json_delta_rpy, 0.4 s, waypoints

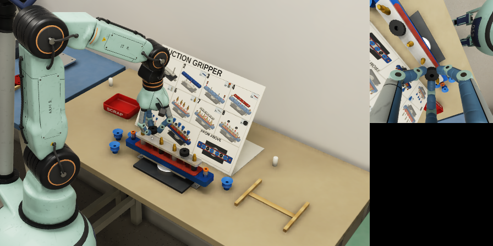R 293 8 1005, -1 0 -100, -69 72 1, 23, tips 0 -19 146, 17 10 146, -17 10 145. Base. Camera -428 -1112 1966, 49 65 -58, 81 -59 2

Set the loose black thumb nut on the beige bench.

{"arm": {"position": {"x": -35.1, "y": -80.1, "z": -24.5}, "rotation": {"roll": 0.0, "pitch": 0.1, "yaw": -10.9}, "grip": 0.06, "thumb": {"thumb_x": 0.0, "thumb_y": 10.7, "thumb_z": -5.0}, "index": {"index_x": -14.3, "index_y": -8.5, "index_z": -7.3}, "middle": {"middle_x": 13.6, "middle_y": -7.9, "middle_z": -6.7}}, "base": {"forward": 0.1, "left": 0.0, "turn_left": 0.0}}
